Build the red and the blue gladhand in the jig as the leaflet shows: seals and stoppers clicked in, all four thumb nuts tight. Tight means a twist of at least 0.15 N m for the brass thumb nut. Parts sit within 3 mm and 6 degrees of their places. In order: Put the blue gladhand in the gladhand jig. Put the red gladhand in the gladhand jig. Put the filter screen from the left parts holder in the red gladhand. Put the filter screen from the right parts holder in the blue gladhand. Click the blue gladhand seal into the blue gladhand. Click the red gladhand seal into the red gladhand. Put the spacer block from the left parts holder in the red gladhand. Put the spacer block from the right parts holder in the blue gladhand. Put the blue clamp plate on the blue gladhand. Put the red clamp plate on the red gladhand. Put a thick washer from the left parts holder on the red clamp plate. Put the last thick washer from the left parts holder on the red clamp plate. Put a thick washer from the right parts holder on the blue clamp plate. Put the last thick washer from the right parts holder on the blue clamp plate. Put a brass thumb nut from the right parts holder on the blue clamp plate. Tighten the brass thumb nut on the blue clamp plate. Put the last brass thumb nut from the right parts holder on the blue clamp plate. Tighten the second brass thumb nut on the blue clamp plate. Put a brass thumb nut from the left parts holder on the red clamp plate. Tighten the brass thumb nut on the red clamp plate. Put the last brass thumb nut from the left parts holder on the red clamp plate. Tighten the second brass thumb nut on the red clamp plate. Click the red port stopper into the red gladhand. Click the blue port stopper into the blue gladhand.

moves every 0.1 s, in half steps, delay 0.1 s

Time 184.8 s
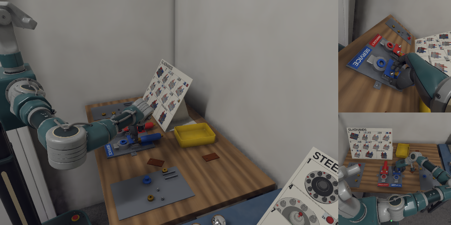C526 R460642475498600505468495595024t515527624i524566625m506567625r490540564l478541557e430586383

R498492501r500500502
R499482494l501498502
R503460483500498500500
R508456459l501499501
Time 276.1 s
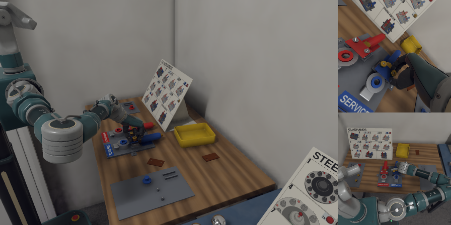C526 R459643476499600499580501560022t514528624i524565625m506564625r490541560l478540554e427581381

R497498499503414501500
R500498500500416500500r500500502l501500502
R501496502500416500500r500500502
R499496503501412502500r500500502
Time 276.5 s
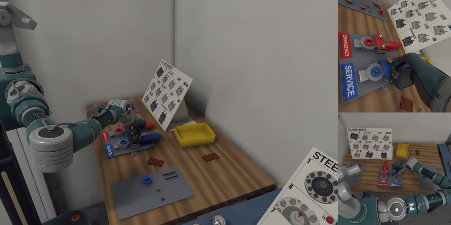C526 R459643475500600499533501594022t514528624i524565625m507565625r490541562l478540556e424583378

R497498499501406502500r500500502l500499501
R497498499501398502500
R497498499500390500500r500500502
R498498501500384500500r500499501l501500501e568470576
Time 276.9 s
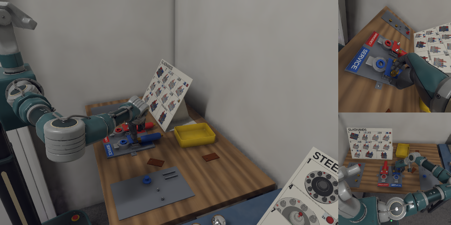C526 R460642475500600499461501592022t514528624i524565625m507566625r490541564l478540558e435579388

R496498502501382502500l501500501
R496498502499382503500
R496500502498382501500l500499501e556484593
R497500503497382499500r500500501
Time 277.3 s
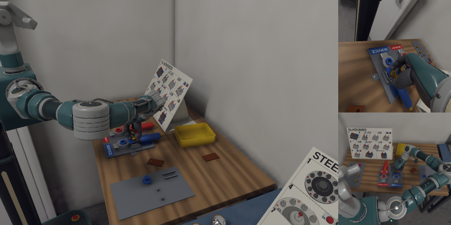C526 R460642475500600500411500545022t514528624i524565625m507566625r490540565l479540559e445575401

R497500503499382498500e540480592
R495500504498382501500
R496500502497382499500e523478573
R496500502497380499500
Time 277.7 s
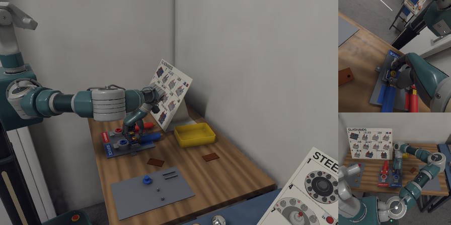C526 R460642476500600500406500466022t514528624i524565625m507565625r490540566l478539560e452571418

R496498502499402498500
R496498502500444500500
hold
R500500500
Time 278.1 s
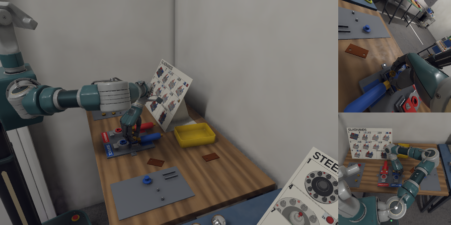C526 R459642476499600500445500416022t514528624i524565625m507565625r490540566l478539560e455569426

hold
Rt501502500i500499500m500498500
R496500502499502498500t501505500i500496500m500495500
R496500502499504498500
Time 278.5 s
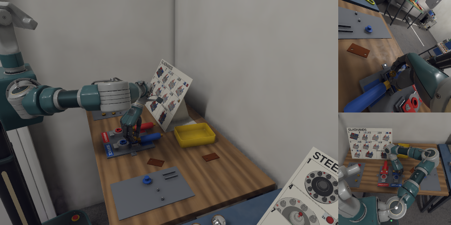C526 R459642476500600500446500416020t515529624i524565625m507564625r490540566l478539560e455569426

R496500500500506500500t500504500i500496500m500496500
R497500499500506500500t501509497i499496499m499496498r500500499l501500499
R497500499500510500500t502521492i498491496m499491495r500500497l501500497
R498500501500520500500t504531486i498487494m499487493
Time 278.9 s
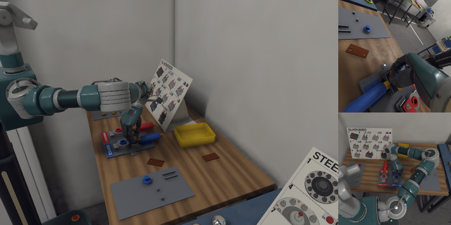C526 R459642476500600500444500417015t515532624i524562625m507561625r490540566l479539560e455569426

R497498499500552500500i498487495m499487494r500500497l501500497e496504482
R498498496501588497500t504530487i498485495m499486494r500500497l501501497
R498498496501610497500e484506446
R498498496502618499500r500500497l500500498
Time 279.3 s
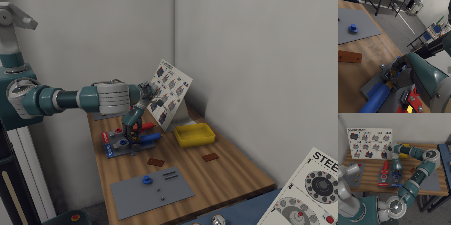C526 R460642476500600500420500440011t514534623i524561625m505560624r490540562l479539556e454570422

R498498496502618499500t505528488i497487495m500488494r500501497l500500498
R498498496502618499500t504525490i497488496m500489495l500500498e463518416
R497498497502616499500t504523491i498489496m501490496r500501497l500501498
R497498499502616499500t504522491
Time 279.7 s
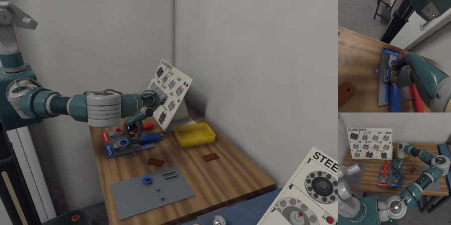C526 R460642475500600499401500516011t514534624i523561625m505560624r490541559l479540553e448573408

R497498499502618499500t503521492i498489496m500491496r500501498l500501499e435520407
R496498500501618497500t503519493i498490497l500501499
R496500500501614497500t503518494i498490497m499491496r500501499
R496500500501610497500m500492496r500502499
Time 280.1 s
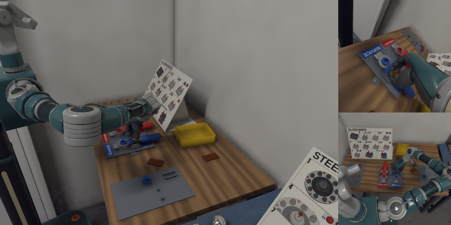C526 R460642475500600499443501582012t514534624i524561625m506560625r490542557l478541551e437577390

R496500502502600499500l500501500
R496500502502592499500
R496500502501586497500m500492497
R495502504501584497500
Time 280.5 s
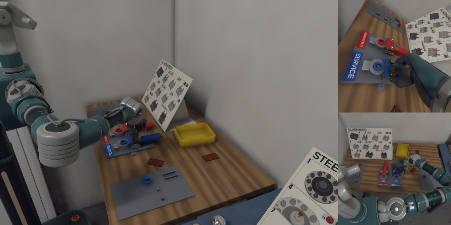C526 R460642475499600499510501600012t514534624i524561625m506560624r490543556l478542551e426582379

R495502504501582497500t503519493
R495502504499584498500
R497502503499586498500
R498502505502588499500
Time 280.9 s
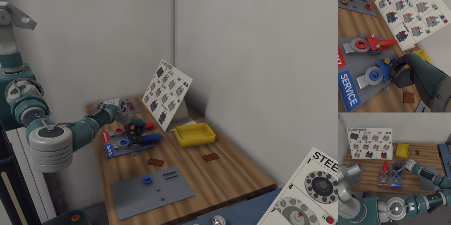C526 R460642475500600499562501578012t514534624i524561625m506560625r490543556l478542551e424583378

R498502505502596499500
R498502505500606500500
R498502505497614499500t504518493i498491497m500493497
R498502505497616499500e591472617
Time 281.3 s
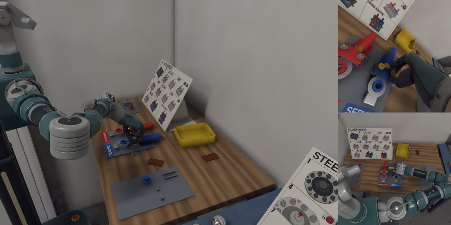C526 R459642475499600501597500524012t514534624i524561625m506560625r490543556l478542551e435580388

R500502504497616499500e577474625
R499500503497616499500t505521492i498490496m499492496
R497500503498618501500t505524491i498489496m499491496e544488601
R497500503498618501500t506525490m499490496e531466591
